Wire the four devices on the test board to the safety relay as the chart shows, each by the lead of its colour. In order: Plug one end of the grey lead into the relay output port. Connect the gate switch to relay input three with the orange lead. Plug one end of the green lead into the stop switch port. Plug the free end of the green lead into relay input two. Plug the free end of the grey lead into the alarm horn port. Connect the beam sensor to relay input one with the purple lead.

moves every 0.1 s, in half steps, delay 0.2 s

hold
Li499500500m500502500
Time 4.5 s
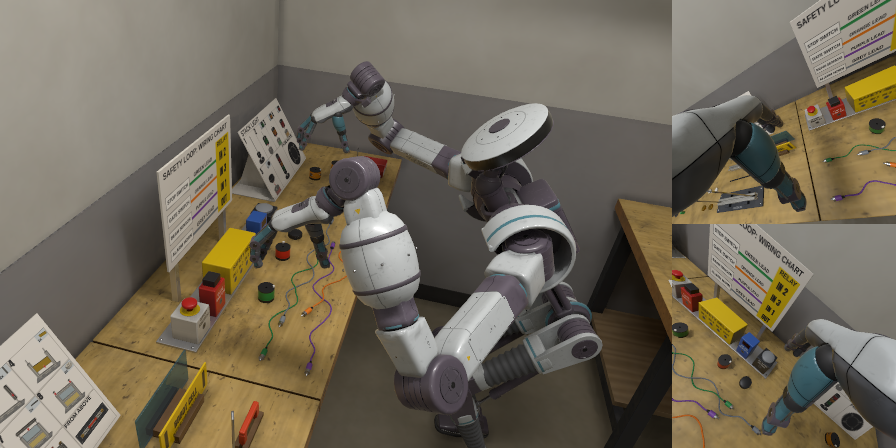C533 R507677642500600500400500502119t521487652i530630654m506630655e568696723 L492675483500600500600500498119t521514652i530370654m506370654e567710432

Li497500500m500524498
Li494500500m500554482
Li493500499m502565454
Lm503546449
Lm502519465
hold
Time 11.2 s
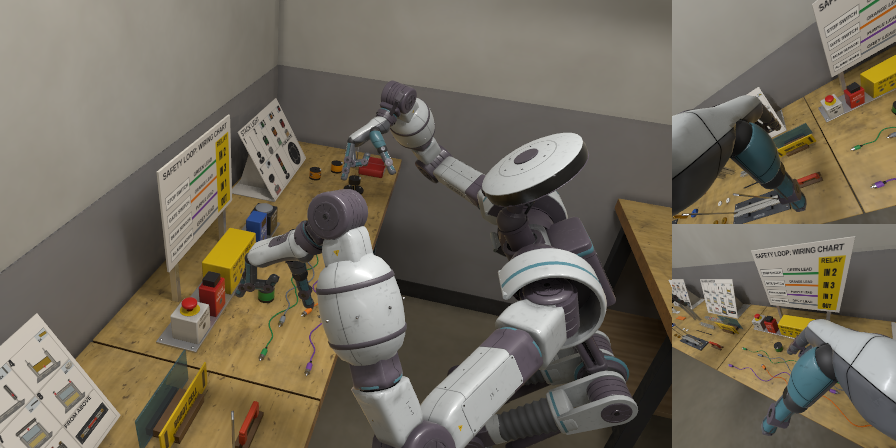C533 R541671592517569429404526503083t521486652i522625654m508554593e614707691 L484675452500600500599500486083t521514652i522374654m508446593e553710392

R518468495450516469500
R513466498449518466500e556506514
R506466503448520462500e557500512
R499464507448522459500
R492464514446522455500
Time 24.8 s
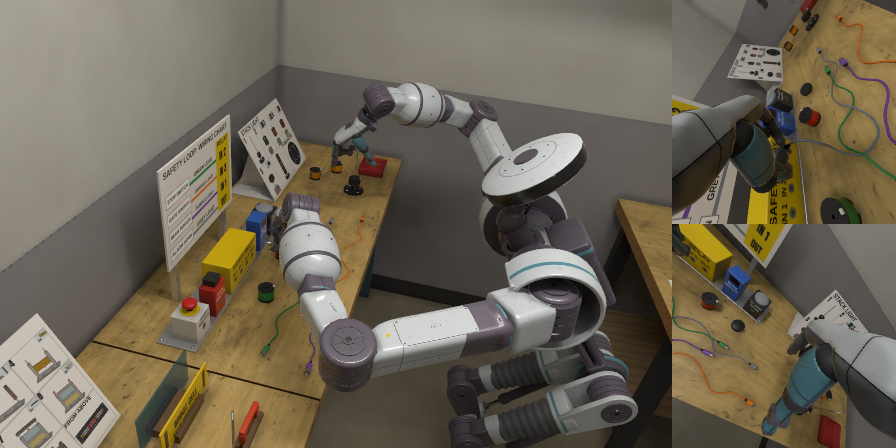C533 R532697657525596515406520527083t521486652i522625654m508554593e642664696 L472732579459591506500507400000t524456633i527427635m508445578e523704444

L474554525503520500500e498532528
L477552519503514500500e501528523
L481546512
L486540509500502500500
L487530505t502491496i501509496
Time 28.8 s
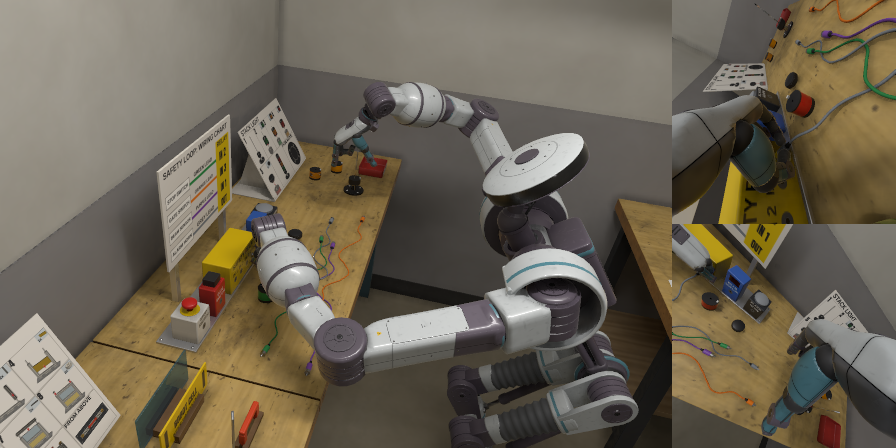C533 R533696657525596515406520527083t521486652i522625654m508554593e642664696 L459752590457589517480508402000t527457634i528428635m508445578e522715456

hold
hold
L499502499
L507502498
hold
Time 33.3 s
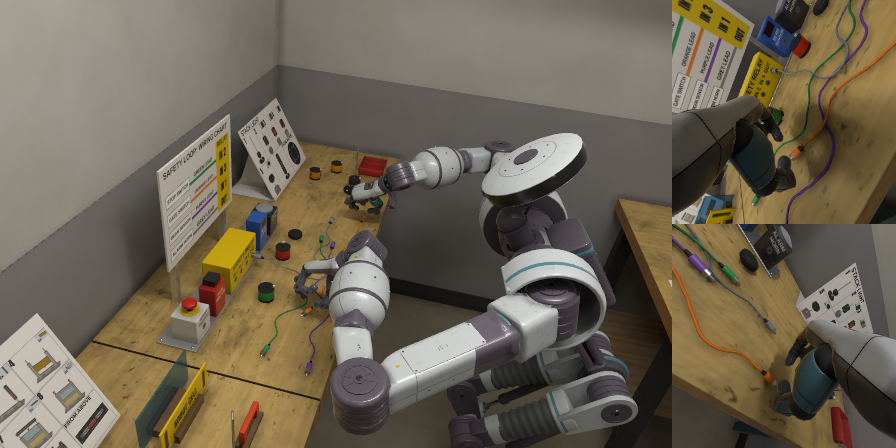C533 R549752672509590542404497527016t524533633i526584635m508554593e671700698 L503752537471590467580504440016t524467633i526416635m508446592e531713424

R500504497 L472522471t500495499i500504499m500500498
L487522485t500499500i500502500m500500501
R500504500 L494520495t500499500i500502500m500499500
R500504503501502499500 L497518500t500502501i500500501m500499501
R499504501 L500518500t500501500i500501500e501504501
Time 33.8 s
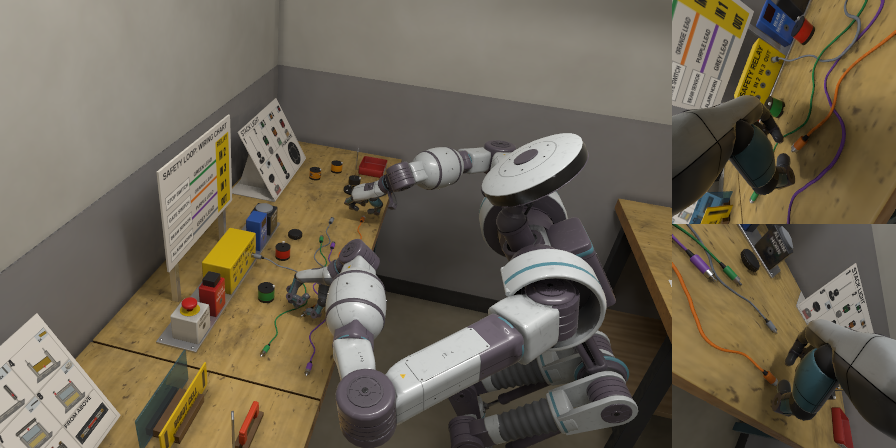C533 R549752671509590542404497527016t524533633i526584635m508554593e671700698 L498757532472590467580503441011t524464633i526420635m508446592e535716419

L500520500t501496499i501505499m500500498e501504499
R501504499 L500516500t500499500i500500501m500500501e501504499
R501504499 L501510501
R500504500 L504504507
R500504500 L509502511
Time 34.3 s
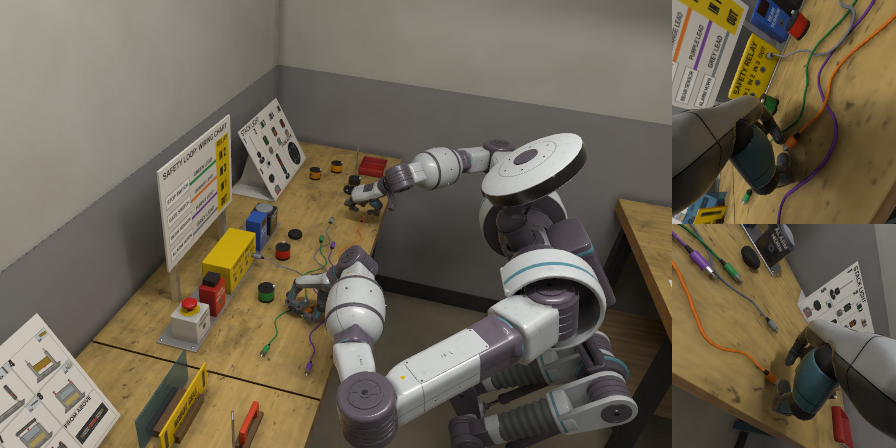C533 R549753671510590543404497527016t524533633i526584635m508554593e670700698 L498762532471590467580504441010t524463633i526421636m508445593e535717419

L510500512i500500499
R501506499 L510498512
R501520499 L510500512
R500532500e496490502 L510500512
R500532500 L509500514
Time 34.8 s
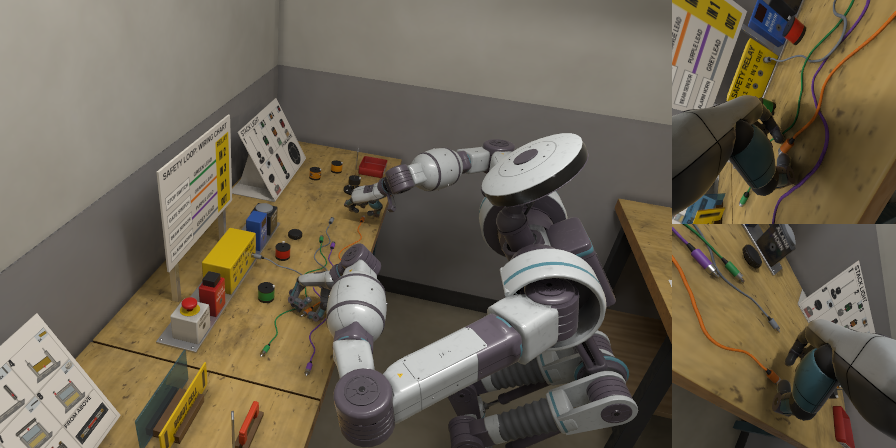C533 R549756671510590543404497527016t524533633i526584635m508554593e670699698 L500762535471590467580504440011t524464633i526420635m508445593e534718422

R501526499t500502500i500498500 L507500513
R499518499t500501500i500499500 L504504507
R500512500t501504499i501497499m500500498 L501506501
R500506500t500502500i500498500m500500499
Rt500502499i500497499
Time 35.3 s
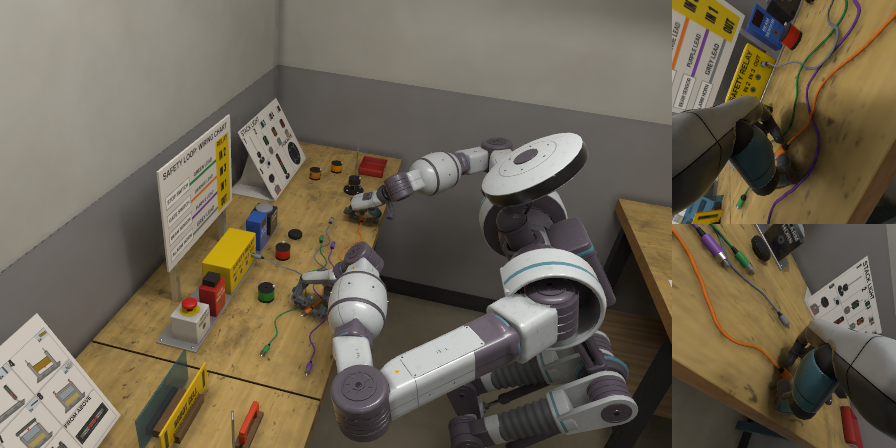C533 R549762671510590543404497527013t524535633i526582635m508554593e669698698 L502762538471590467580504441011t524464633i526420635m508445593e533719424

Rt500499501i500500501m500500501 Li500499501
Rt500499500i500499500 Lt500499501i500501501
R500502500t500502499i500497499m500500499 L499504499t500496500i500504500
Rt501506498i501493498m500499496 Li500505500
Rt501507498i501493498 Lt500496500
Rt501507498i501494498m500500496 Li500504500
Rt500506498i501495498m500500496 Lt500498500i500504501
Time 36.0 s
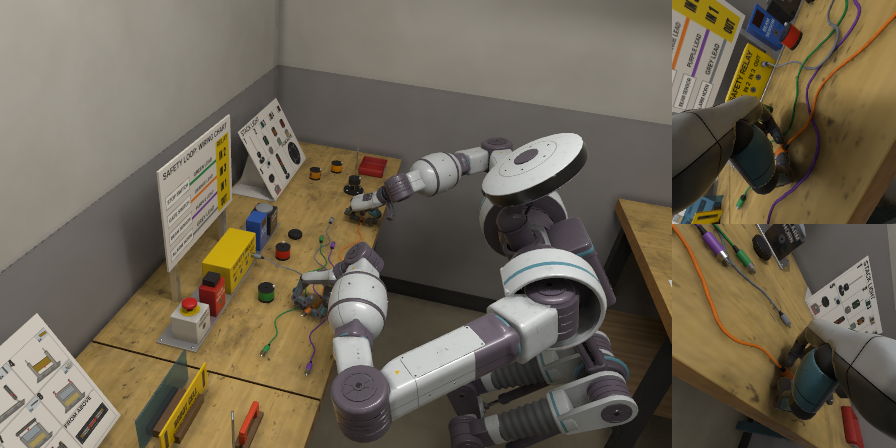C533 R549762671509590543404497527005t525539632i527576633m508554590e669698698 L502762538471590467580504441006t524460633i526423635m508445593e533719424

Rm500500496 Lt500497500i500504501
Rt500506498i501494498m500500496 L500504497t500501500i500501501
R500498500t500505499i500494499m500500496 L500504497t501498499i501502499m500500499
Rt500502500i500497500m500500496 L500502497t501494497i501506497m500501496
R500498500t500501500i500498500 Lt501491496i501508496
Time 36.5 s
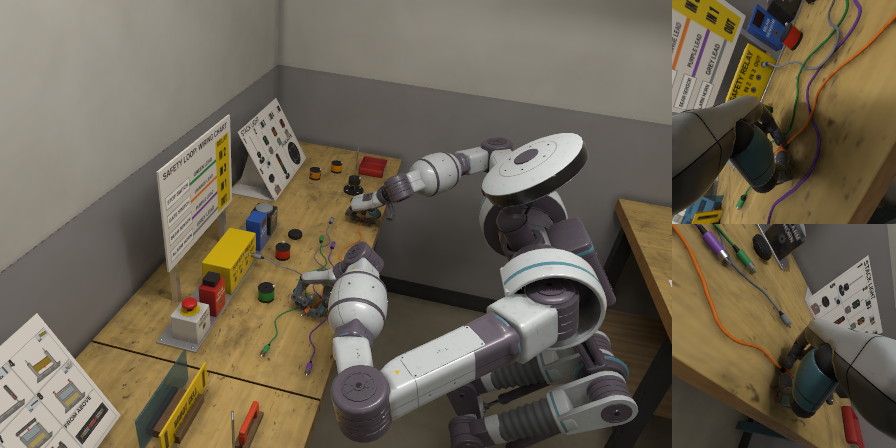C533 R549762671509590543404497527000t525543631i527573633m508554583e669698698 L502762538471590467580504441003t524459634i527426635m508445593e533719424

R500498500t500503499i500497499m500501498 L501500499t501494497i501506497m500500496
Lt501496498i501505498m500500496
Ri501496499m500502499 Lt501497499i501504499m500500496
Rt501504499m500501499 Lm500500496
R500496500 L500498500m500500496
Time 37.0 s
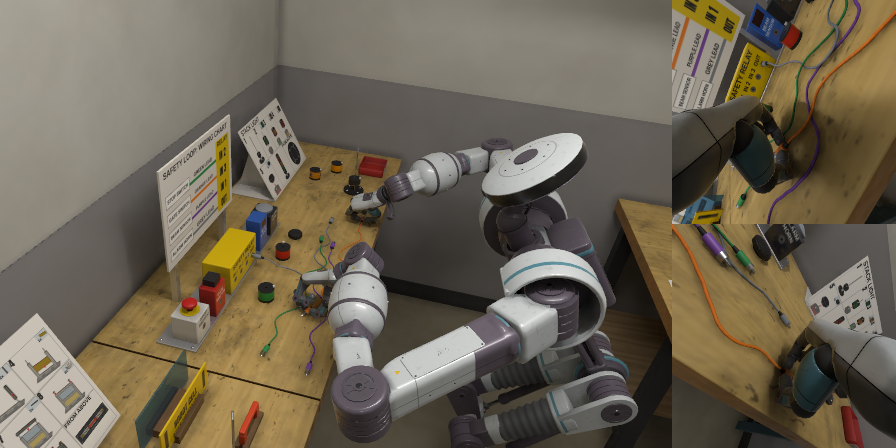C533 R549762671510590543404497527001t524543632i527573634m508555580e669698698 L502762537471590467580504440000t524457633i527427635m509446587e533719424

R499482501t501505499 L500490500m500500496
R499464501i500496498 L500480500
R500438500500496500500i500495498 L500466503t500496498m500499497e493478502
R498416496501490499500 L500452503500504500500e493470499
R491402486503484494500 L500436500500514500500e498462487
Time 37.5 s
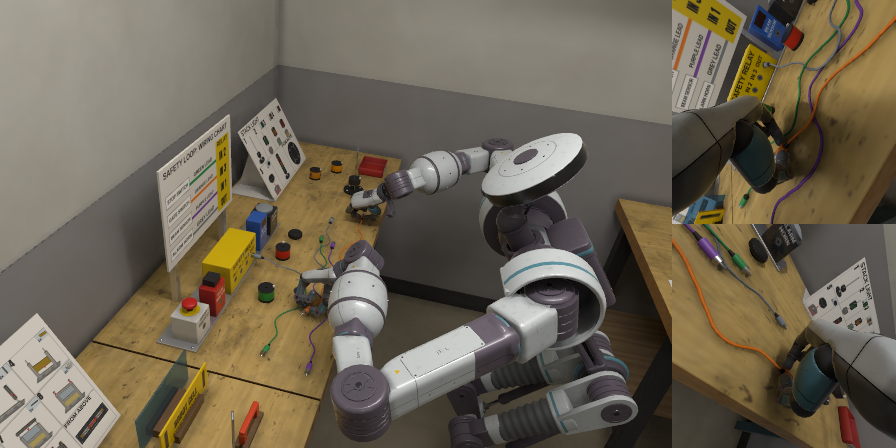C533 R549756671509590543404497527001t525543633i527573635m508555579e670699698 L502759537471590467580504440000t524457633i527427635m509446581e532716424

R479400475503478494500t500506497 L497428497501522499500e505458474
R463414454504474493500t500507497i501494497 L490430496501526499500t500495499i500505498m500499499e509458467
R449436438503470491500t501508496i501493496 L484438493501526499500t501494498i501506497e513466463
R435464426503468491500t502509496i502492496 L474448492503528500500t501493498i501507497e519472460
R430484420503466491500t502510496i502491495 L467456494503528500500t501492497i501508496
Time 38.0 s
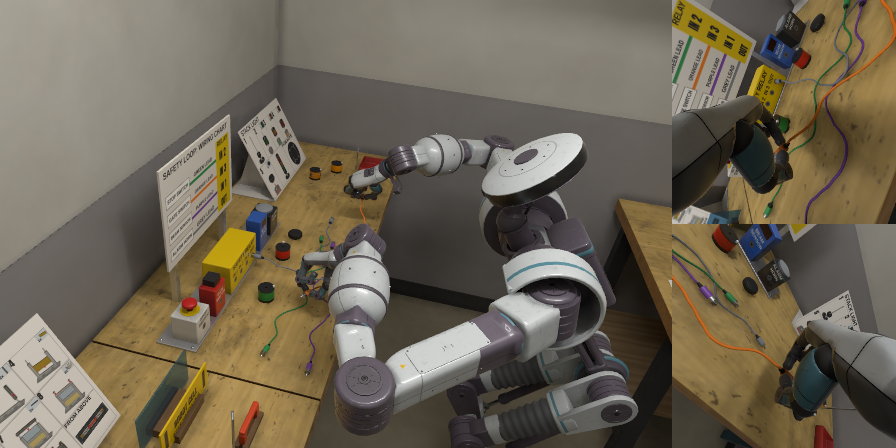C533 R543732664504588547400501508001t524543633i527573635m508555579e661689699 L500741537466590472569504428001t524457633i527427635m509444579e533706418

R430496417504464490500 L462464491503528500500t501492496
R430502417503464491500i501490495e409428486 L457472490503528497500t502491496i502509495
R431502419503464491500e410440482 L454480490503528497500
R432502420501462490500 L452484490503528500500t501490496i502510495
R432502420500462492500 L452488490504528501500
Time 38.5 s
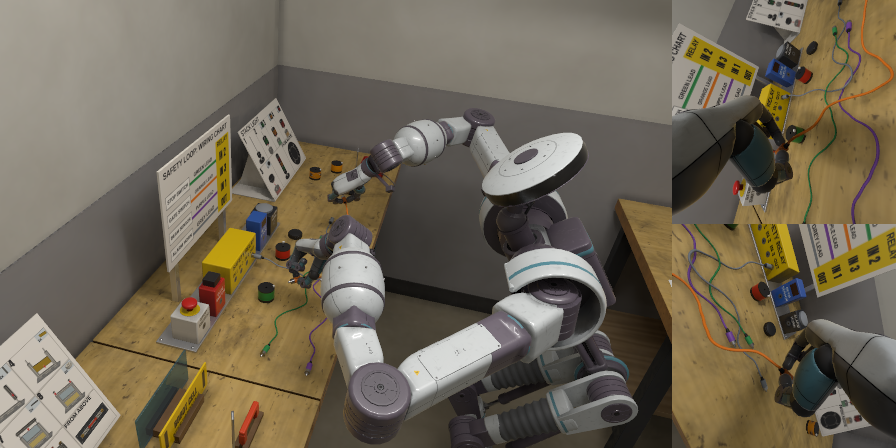C533 R524729642496586551404510476001t525543633i527573635m508555579e635668696 L491731536461591483548504412001t524457633i527427635m509444578e538702409

R434502421501462493500 L452496490503528500500
R434500421503462491500e417460466 L450500489503528500500e511496486
R434502424503462491500 L449502490503528500500
R433502426503462491500 L449504490503528500500
R434502424503462491500 L449508490503528500500
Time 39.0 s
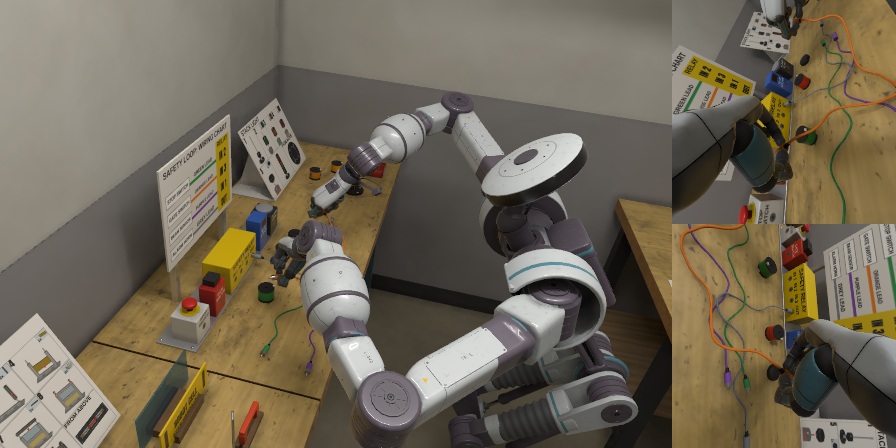C533 R506728620487585551419520444001t525543633i527572635m508555579e611654685 L478729534458591495523506403001t524457633i527427636m509444578e541701405

R431502421500464492500e416484452 L446514490503528500500
R428502419500464492500e413490446 L446522490503528500500
R425504416501466493500e412490439 L449528493503526500500
R424506417501466493500e412498436 L452534496503524500500
R424520426501470493500e415512439 L457538496501522501500
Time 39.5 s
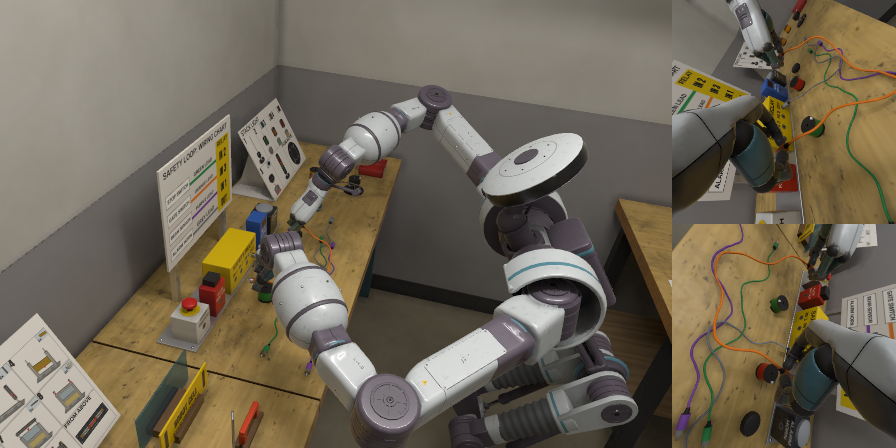C533 R488729598477585547445528421001t525543633i527572635m508555579e588648670 L463733531459591508497508400001t524457633i527427636m509444578e540705408

R426534436503474494500e420524442 L463542498501520501500
R436550451501478496500 L470544500500516500500
R447558466500480497500e444558469 L475542501500510500500
R460560484501486499500e460568487 L480536503t502492496i502509495
R473558497500492500500e471558492 L487532505499502501500t502491496i502510495
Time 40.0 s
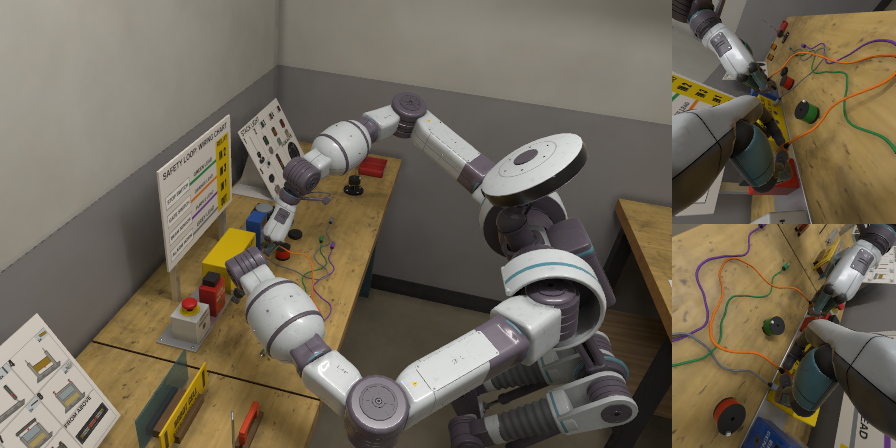C533 R468737579472586542468533411001t525543633i527572635m508555579e567656655 L453744531461591517479509403001t524457633i527427636m509444578e537713414

R480548501 L492526503t501494497i501507496
R486538500t501509496i501492496 L492524500t501496498i500505497
R490530502t501506497i501495497 L492518500
R493520504t501505498i501496498 L494510503
R497510503 L497504503
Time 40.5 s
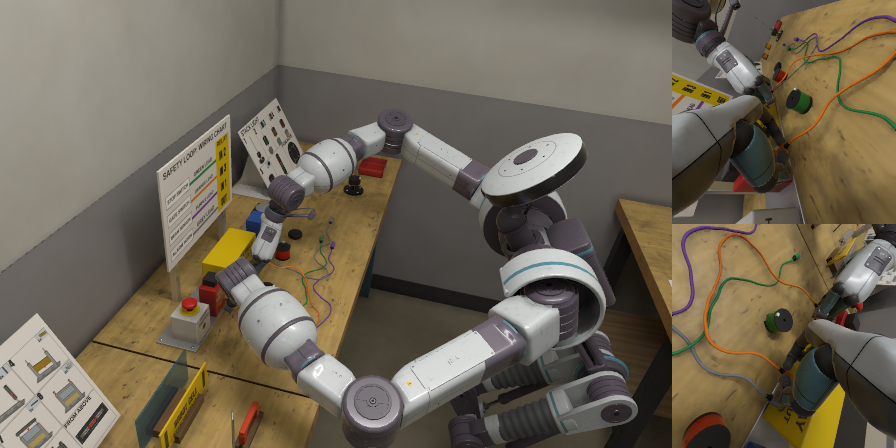C533 R462750578470586541473533410001t525543633i527572635m508555579e562665653 L450752532461590517477509403001t524457633i527428635m509444578e536716416

hold
R500500500
hold
hold
R499502499 L499500499
R500502497 L499500499
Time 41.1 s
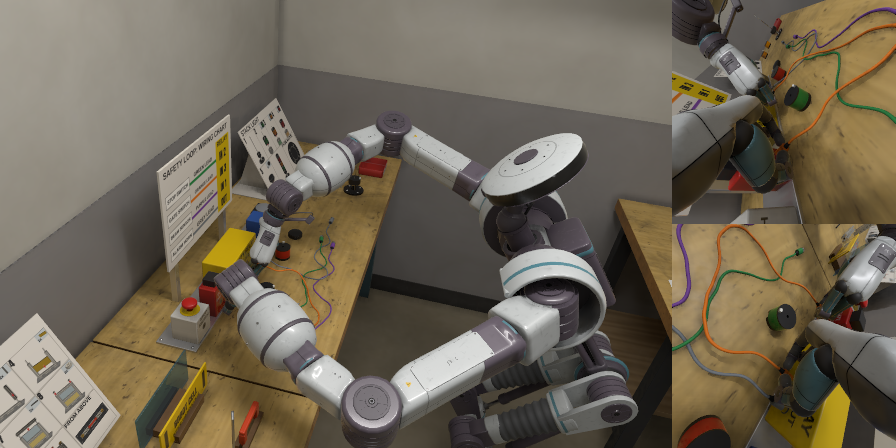C533 R461753578470586541473533410001t525543633i527573635m508555579e562666653 L449753532461590517477509403001t524457633i527428635m509444578e536716416

R497502497 L496500499
R494500500 L493500502
R493500502 L493500502e496492504
R493500502 L494500503
R493500502503498500500e497512500 L493498502502500504500
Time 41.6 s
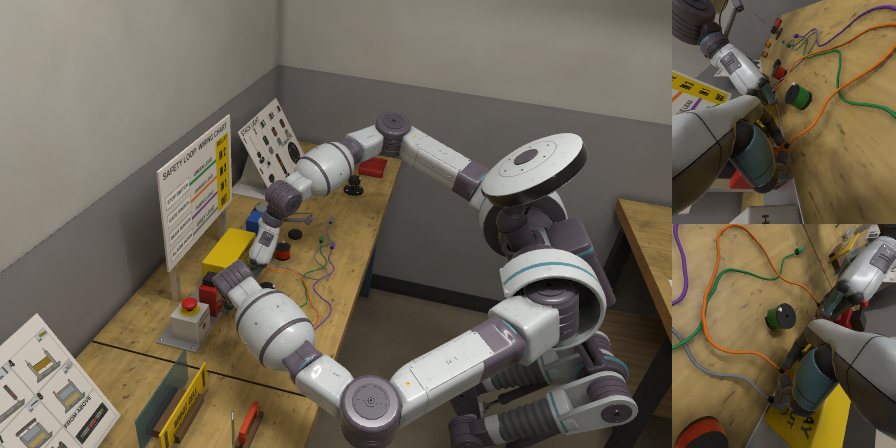C533 R460753578470586541473533410001t525543633i527573635m508555579e561666652 L448753532461590517477509403001t524457633i527428635m509444578e536716417

R492502503503496500500e497520503 L494500500502500507500
R493502504i501494497e500510503
Rt500507497
Ri501493497 L497502500t500494498i501506497
Rt500509496i501492496 Lt500493497i501507496
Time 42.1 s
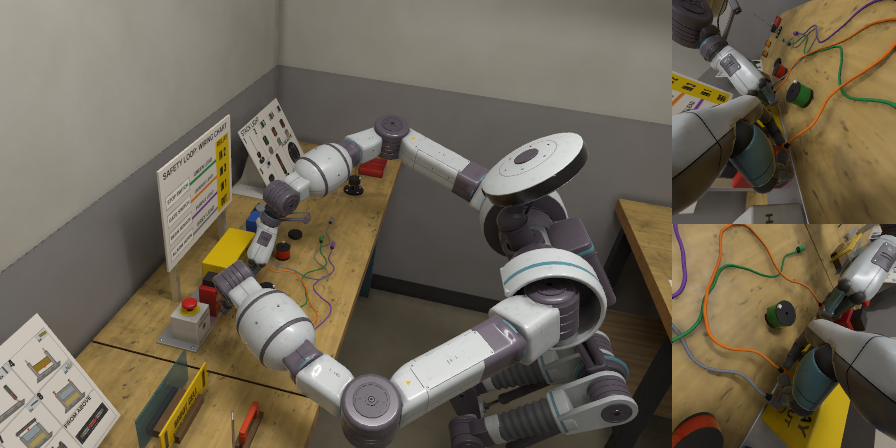C533 R459753579469586541475534410001t526543633i527572635m508555579e561669652 L447753532458589518477509403001t525457633i527428635m509444578e536716417

Ri502491495 Lt500492497i501508496
Rt500511495i502489495 Lt500490496i502510495
Rt501517491i503484491m500500501 Lt501484492i503515491m500501501
Rt501521488i503481488 Lt502479489i504520488
R496500502t502522488i504480488
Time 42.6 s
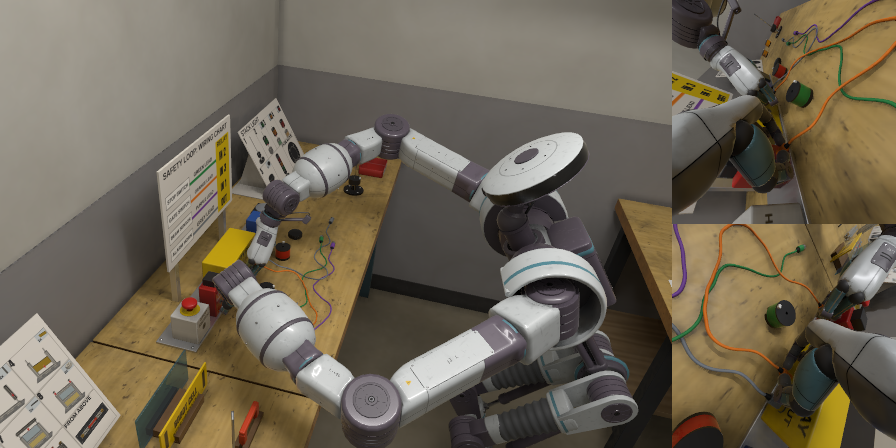C533 R459753579469586541475534410001t526543634i527572635m508555579e561669652 L447753532458589518477509403001t525457633i527428635m509444579e536716417

Rm500500499 L497500500
R494500500 L496500502m500499499
R493500502e499508501 L493502502
R492500503e499514501 L492502503
R489502503e497514500 L490502505
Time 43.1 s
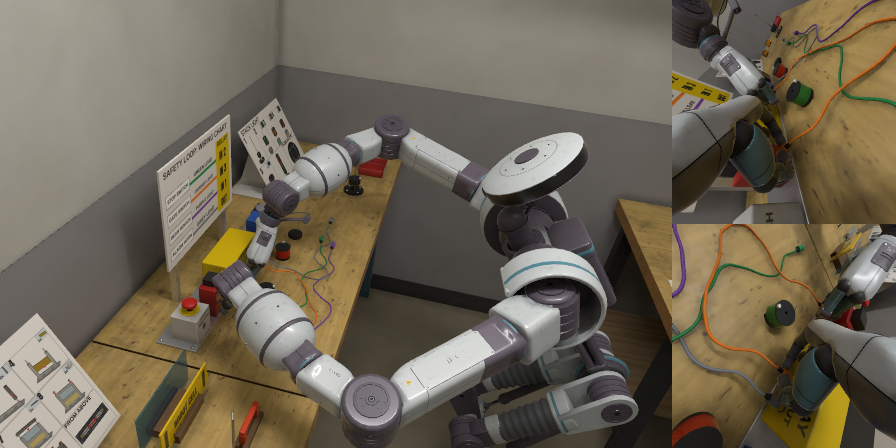C533 R459753579469586541475534410000t526543634i528572635m508555579e560669652 L446753532458589518477509403001t525457634i528428635m509444579e536716417

R486500503e494512497 L489500503
R485500505e496512499 L487500505e496498507
R485502505e496514499 L485502505
R483500506e499510499 L482500505
R486504506e499518501 L485506505
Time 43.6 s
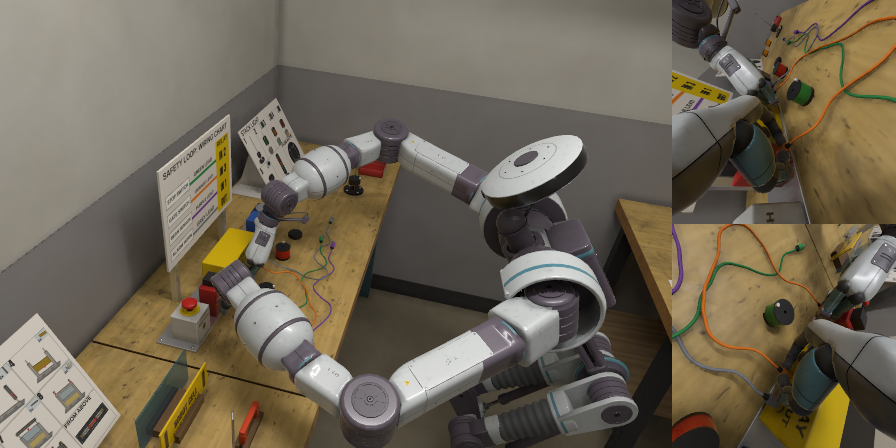C533 R457752579469586541475534410000t528543634i528572635m508555579e560673652 L445752533458589518477509403001t526457634i528428635m509444578e535716418

R485500505e496514499 L485500505
L487504502
hold
hold
R496504504 L497504500t501478488
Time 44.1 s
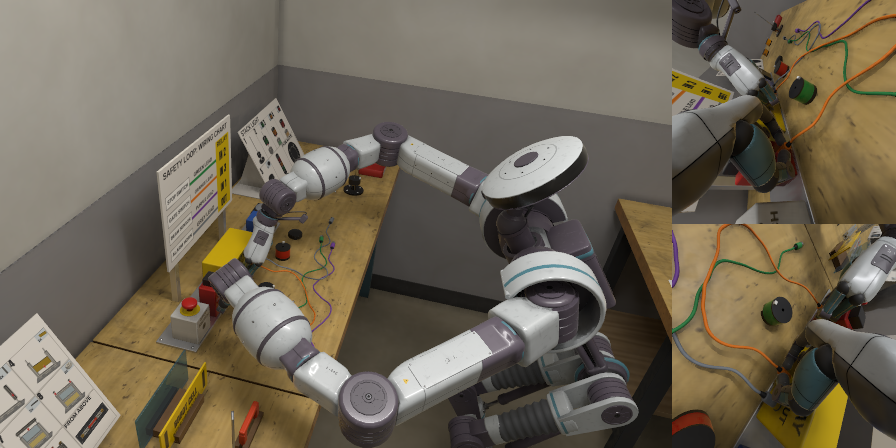C533 R456753579469586541475534410000t529543634i528572635m508555579e559676652 L444752533458589518477508403001t527457634i528428635m509444578e534717419

R501504501 L506502497
R503504500 L506502497
L506502497
R501502501
hold
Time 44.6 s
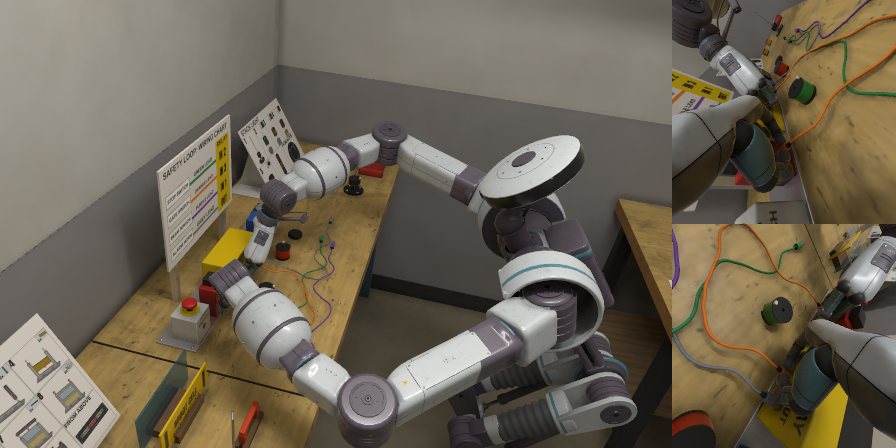C533 R457753579469586541475534410000t528543634i528572635m508555579e560675653 L445753533458589518477509403000t525457634i528428636m509444578e535717418

Rt500520489i503482490 Lt503481489i503518489
Rt500509496i501492496 L501500501t501491496i501509496
R499502501t501500500i501500500 L499500501t501500500i501500500
Rt500499500i500501500 L497500500t501501500
R496502502t500499500i500501500 Li500499500
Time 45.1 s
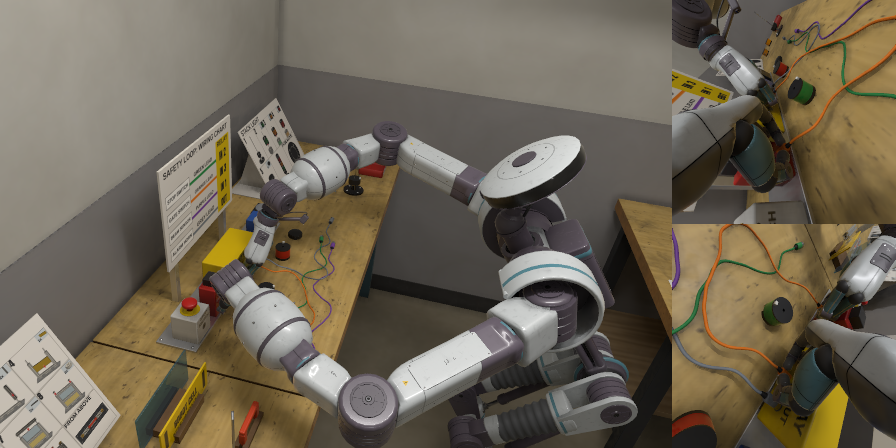C533 R457753579469586541475534410001t528543634i527572635m508555579e560675653 L445753533458589518477509403001t525457634i527428636m509444578e535717418

R500492497t500499500i500501500 L501494499t500502500i500499500
R508478491 L508484497t500502500i500498500
R522454488499504501500t500496500i500504500 L520468494500498500500t500506500i500494499m500501502
R539432487500508503500t498500500i499501500m500499506 L529454489500494500500t499499499i499500499m500501507
R555432508499516504500t497498499i499503500m500498509e539462534 L531452488500484500500t499501499i499498499m500500507e513466466
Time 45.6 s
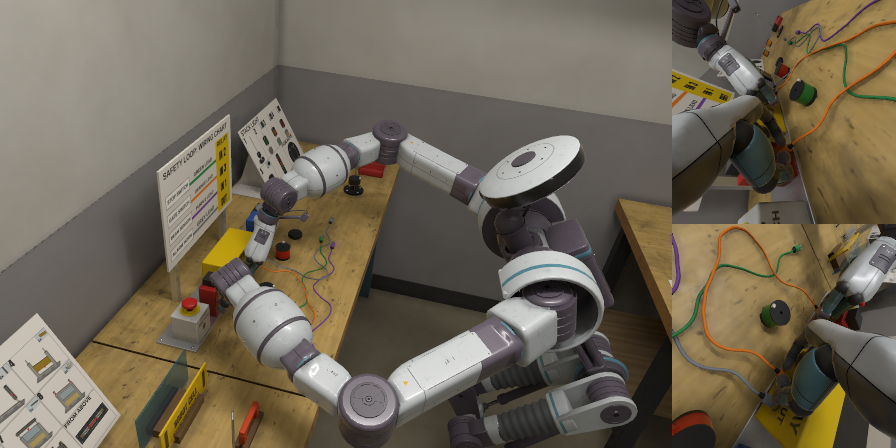C533 R459748577470586541474534410004t528541634i528574635m508555579e561672653 L446749532458589518478509403006t525460634i528424636m509444579e535716416

R568446536496526507500t497495499i498506500m500498509e560474556 L529458489499472499500i499500500m500500507
R567470560495532509500t499492500i499508500m500500507 L528470491499466499500t500504500i499495500m500500507
R562488572495536509500t499494500m500501505 L527476492499466499500t500501500i500499500m500501506
R557500570495536506500 L525484491499468499500t500503500i500497500
R554500565496536507500m500501502e564508552 L522484491500468500500t500505500i499496500m500500502
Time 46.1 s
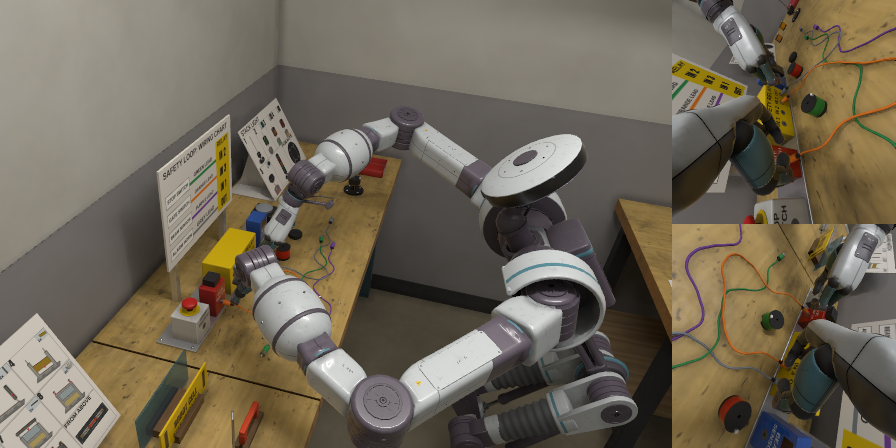C533 R475736588474585545450528418014t525533634i526583636m508554591e576664667 L454739529456589506502507400009t524463633i526421635m509445591e539707408

R551500562495536509500 L524488492500466500500i499496500m500500501
R549500562495536509500m500500501 L522490494499466499500
R547500561496536510500 L522492494499466499500
R547502561497536509500 L522494491499466499500
R546500559496536507500e555516532 L522498491499466499500
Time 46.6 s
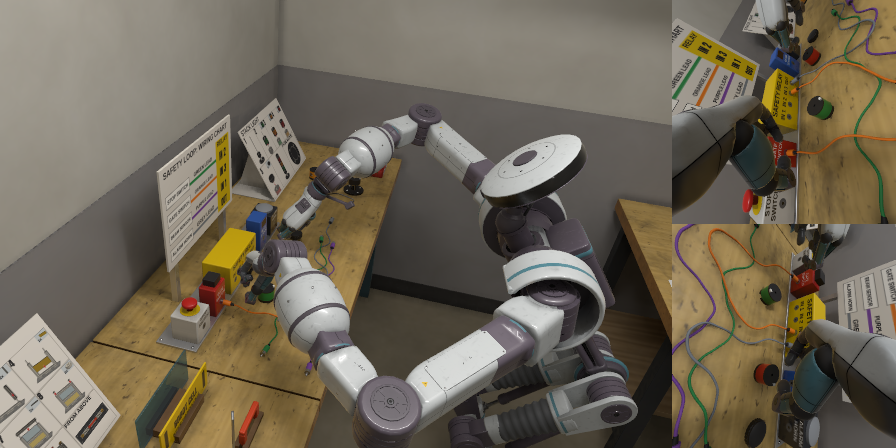C533 R489736606482586548423518439016t524533633i526583636m508554593e594666680 L461736526457590491533507406016t524467633i525417635m509446593e541704405

R546498559496538507500e553518531 L522500491497466500500e493492507
R547498561497538509500e553518528 L524502492497466500500
R547496561496536510500 L522500491499466499500
R550500561496536510500 L522506491499466499500
R550500564497536509500 L524508492497466500500
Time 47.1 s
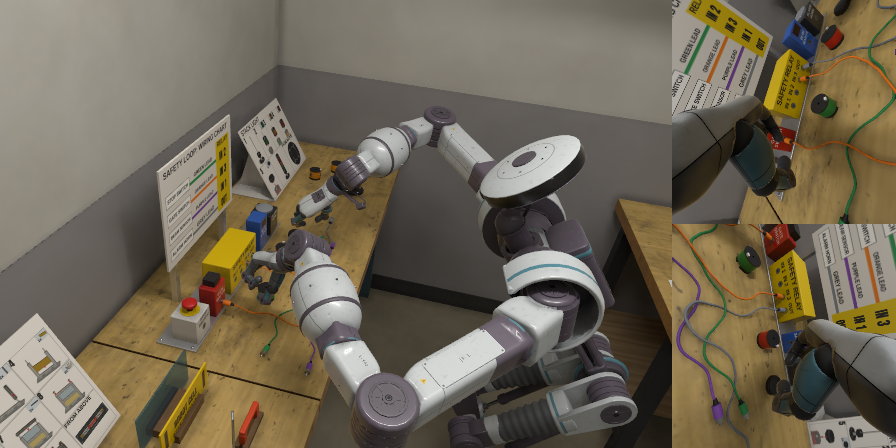C533 R502736623492587548406509468016t524533633i526583636m508554593e609671689 L467736522463590478562506421016t524467633i525417635m509446593e540703406

R552500568496536507500 L522514491496468499500
R553498572496536507500 L521520492497470497500
R552508568496532507500e564532519 L517524494499472499500e487502523
R547524561497528506500 L511526497497474500500
R538540550499522504500 L508528497496478499500
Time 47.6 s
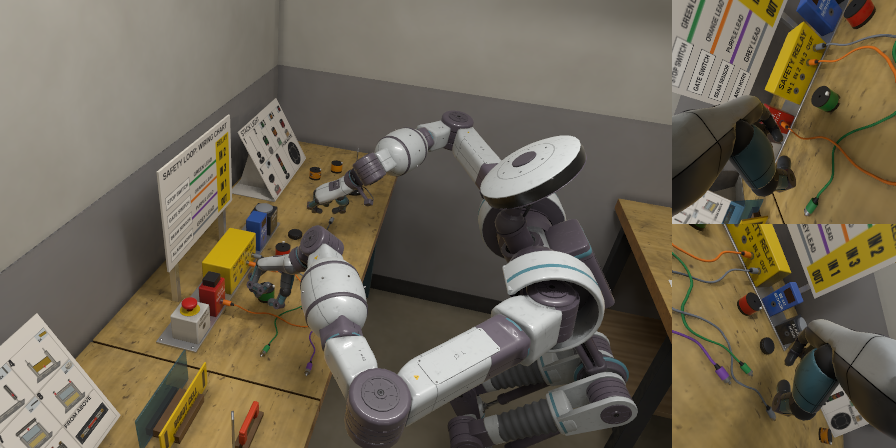C533 R517736641500589545400499500016t524533633i526583636m508554593e628677696 L473740520472590467582505443016t524467633i525417635m509446593e537705411

R526546533500516503500 L507532498497484497500
R516546518501510501500 L504534498499490499500
R507542507 L503534497
R503534503 L501528499
R501524501500500500500 L503520500
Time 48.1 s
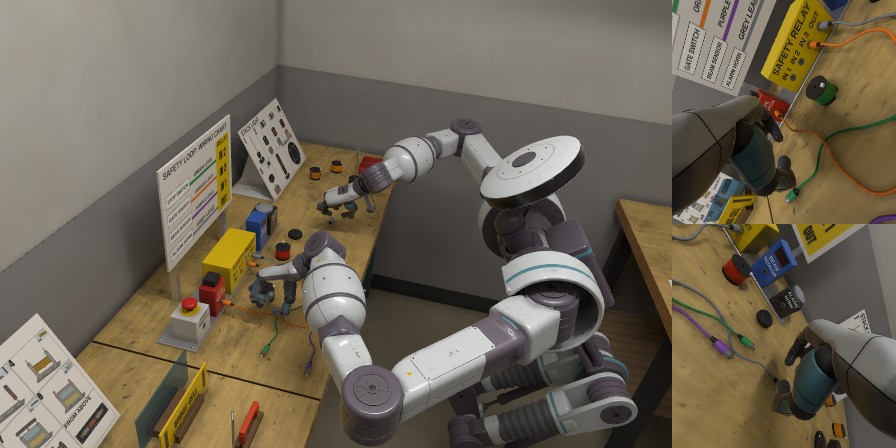C533 R523748649503590544401497514016t524533633i526583636m508554593e635683698 L475748519477590463589504454016t524467633i525417635m509446593e535708414

R501512501 L501510501
hold
L500500500
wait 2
R500502500 B500500507
B500500522
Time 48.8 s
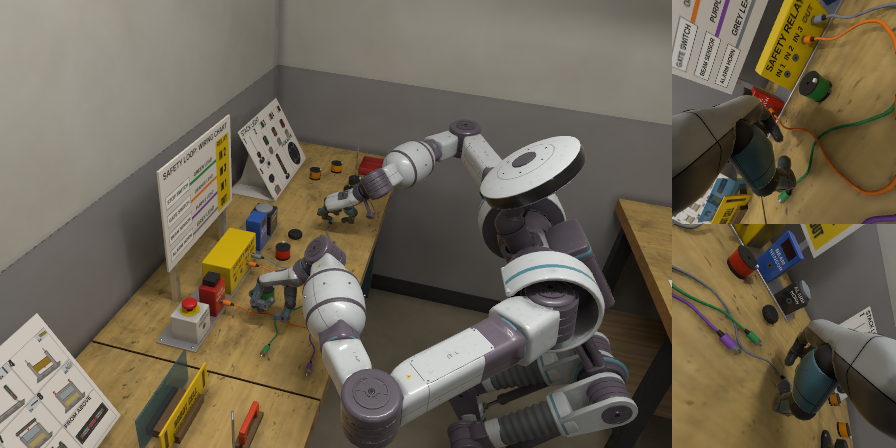C533 R524751650503590544401497514016t524533633i526583636m508554593e635684698 L475751519477590462589504454016t524467633i525417635m509446593e535710414

B500500536
R498498496 B500500539
B500500529
B500500512
hold
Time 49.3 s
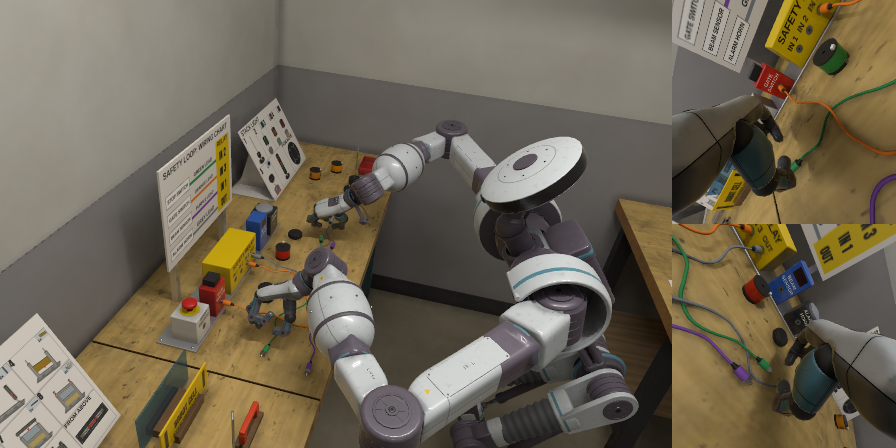C533 R511751634499590544400497504016t524533633i526583636m508554593e616684693 L476751499481590460593504463016t524467633i525417635m509446593e548710400

hold
hold
hold
hold
hold
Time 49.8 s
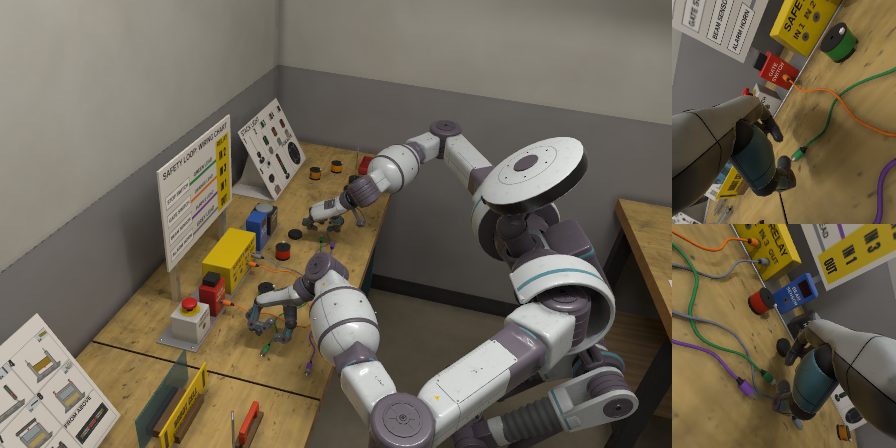C533 R511751633498590544400497503016t524533633i526583636m508554593e616684693 L477751498481590460593504464016t524467633i525417635m509446593e548710400

hold
R500512511t500503500i500497500 L500504500
R499526521t500502499i500498499 L499506499
R499538518t500505498i500495498m500500497 L497508500
R500542511t500502500i500499500m500500499 L499506501
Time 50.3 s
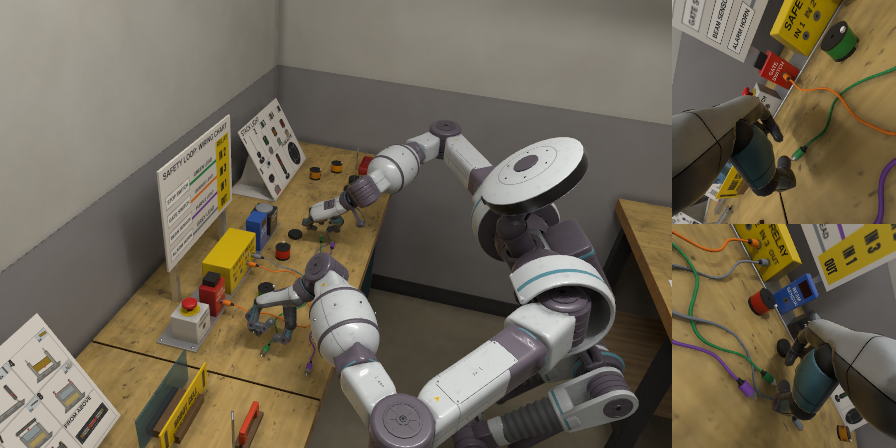C533 R511753634498590544400497503014t524534633i526582635m508554593e617685693 L477752497481590460593503464016t524467633i525417635m509446593e548710400

R502536504t500501500i500498500 L500508500
R501524501t500498501i500501501m500500502 L499506499
R501512499t500499500 L499506499
R500506497 L499510499
R498504493 L499524501
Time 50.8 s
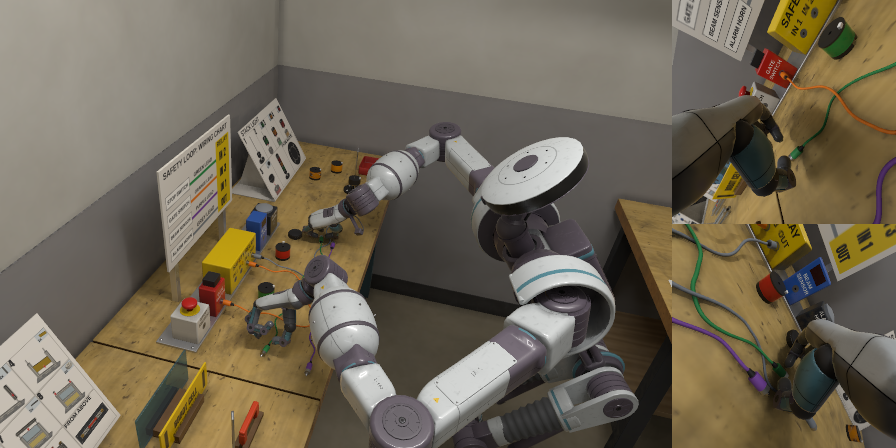C533 R511761637498590544400497503011t524536633i526580635m509554593e617686693 L476753497481590460593503464016t524467633i525417635m509446593e548711400

R500502489 L499536501
R500500486 L500536500
R500500486t500500501 L499526499t500498500i500502500
R498504493 L500518500t500499500i500501500
R499506499 L503514500t500496499i500504498m500500498
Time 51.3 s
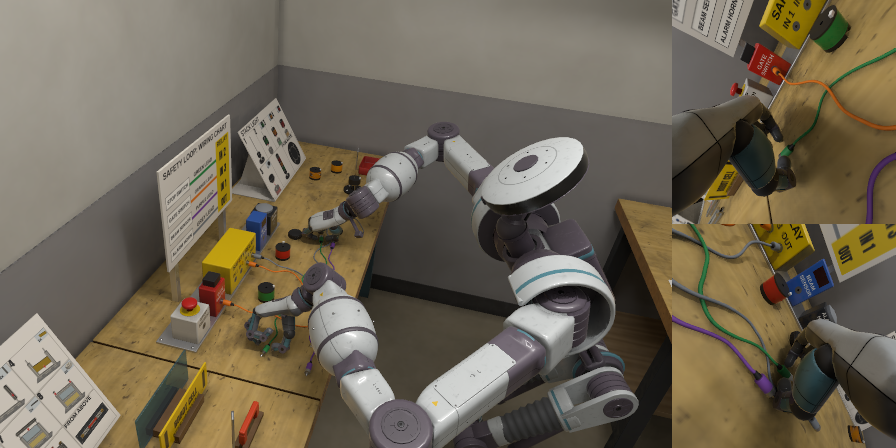C533 R511762634498590544400497503011t524536633i526580635m509554593e614686692 L476760498481590460593503464016t524467633i525417635m509446593e549715401

Rt500501500 Lt500498500i500502500m500500501e500496500
L500504500t500498499i500503499m500500499
Lt501495498i501506498m500500497
Rt501501500i500499500 Lt501492497i501509497
R500506500t500505500i500496500 Lt501493498m500500496
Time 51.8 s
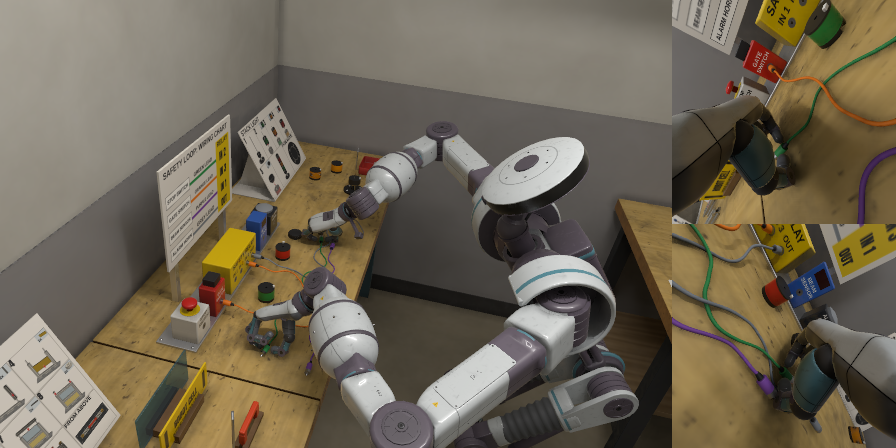C533 R510762633498590544400497503011t524536633i526580635m509554593e614685692 L476762498481590460593504464010t524464632i526420634m509446592e549715400

Lt501494499i501505499m500500496
Rt501504500i501496501 L499500501t500498500i500502500m500500496
Ri500496501 Lt500500501i500501501m500500496
Rt501502500i501496501 Lt500499501i500502501m500500496
R501506501t501503500i501495500 L500500500t500498500m500500496
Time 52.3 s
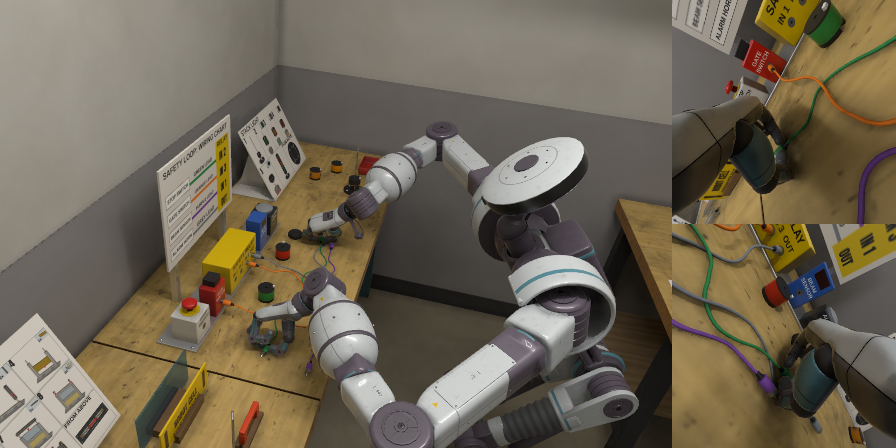C533 R510762633498590544400496503005t523540633i526577635m509554593e614685692 L476762498481590460593504464001t525458631i527427633m509446585e549715400

R501504501t500503500i500495500 Lt500496499i500503499m500500496
R501502501t500499500i500498500 L499500499t500495498i501504498m500499497
Rt500502498i500497499m500500499 Li501505498
Rt501507497i501494497m500499496 Li500504499
Rt502510495i502492495 Lt500498499i500502499
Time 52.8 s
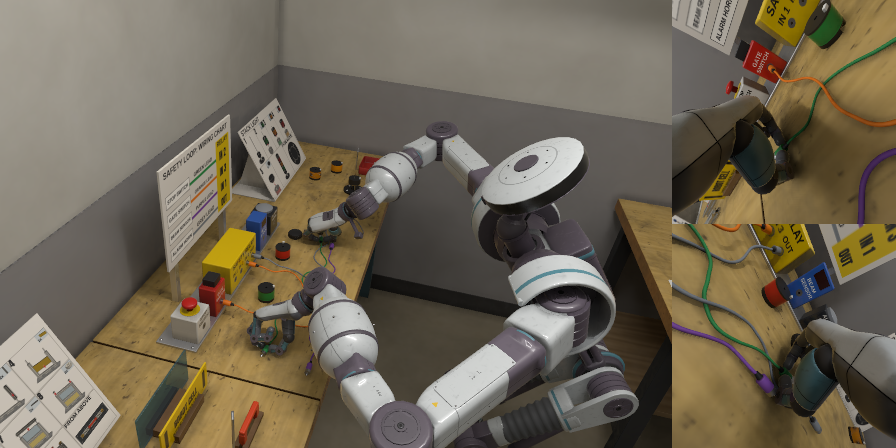C533 R510762633498590544400496503002t524541634i527573635m509554593e614685692 L476762498481590460593504464001t525458632i527427634m509445579e549715400

Rm500500496 L500500500
R500498500t501510496i501491496m500500496 L500498500t500496499i500504499
R500484500i501491496m500500496 L501482499
R500464500500498500500t501508497i501492497m500500496 L501464499500502500500
R500436497501492499500t501505498i501495498m500500496e516494504 L499450499500510500500
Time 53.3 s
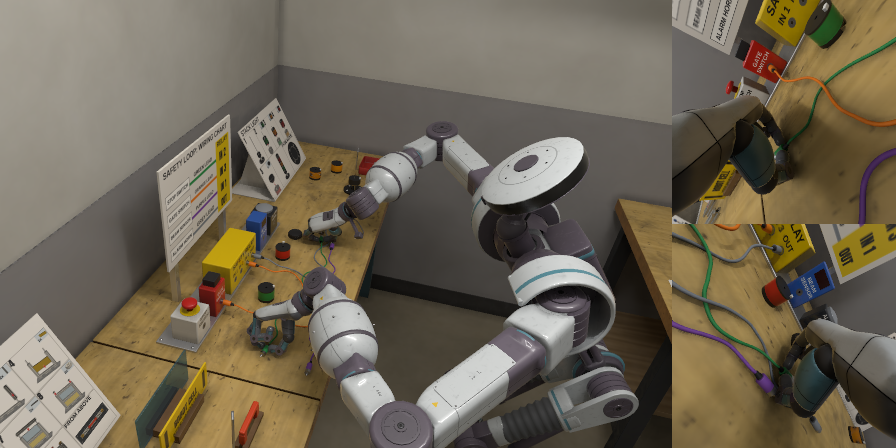C533 R511762633498590544400497503000t524543633i527572635m509554587e614685692 L476762498481590460593503464001t524458632i527427635m509444579e549715400

R497416489501486496500t501504499i501496498m500500496 L499442499501522499500
R485410472504476493500t501504498i501495497m500500496 L497444500501530499500t501495499i501505498
R473414456505468491500t501505498i501494497m500501497 L492454500503536500500t501494498i501506497e522470465
R460434440507464490500t501507497 L486460500504538498500t501493498
R454458432507464490500i501493497m500502499 L486464500504540498500t501492496i501507496
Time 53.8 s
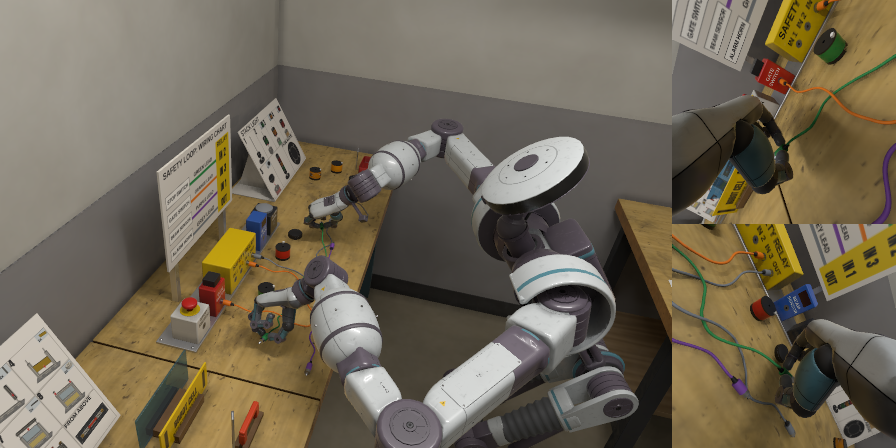C533 R509742629495589546401500488000t524542633i527572635m509554580e614680692 L476748498475590464585503448001t524458633i527428635m509444579e552707395

R454480429505464489500t501509496i501492496 L482468502504540498500t501491496i501508496
R458492431504464490500i502491495e440478474 L479472502504538498500i502509495
R458498433504464490500 L476478505504538498500
R457500435504462490500t502510496i502490495 L475484506503540500500
R455500433505462491500 L470490505503540500500
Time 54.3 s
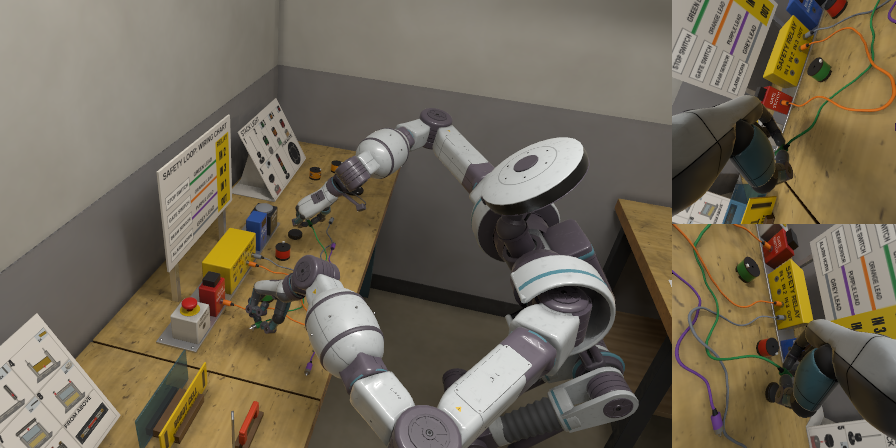C533 R497734611487587548411511456001t523543633i527572635m509556579e597671684 L471739499465591477561504421001t524457633i527428635m509444579e557703389

R455500433505464491500 L468494505504540498500
R455500433504464490500e441484461 L466498507504540498500e493498507
R454500432504464490500e439488459 L466502507504538498500
R454502432504464490500e438490455 L465504508504538498500
R454502432505462491500 L465508508503538500500
